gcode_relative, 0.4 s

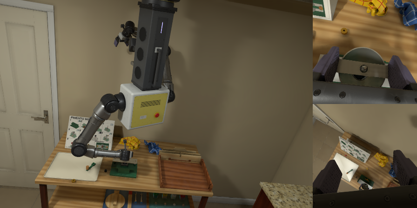R 450 -10 997, 58 5 -81, 14 -99 4, 94. L 79 46 192, 70 -45 -56, -54 -84 0, 86. Base. Camera -1129 753 1315, 72 -55 -42, -54 -82 16

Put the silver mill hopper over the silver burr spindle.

T2 G91 G1 X-0.3 Y-1.0 Z-19.7 A0.0 B0.0 C0.0 S75.8
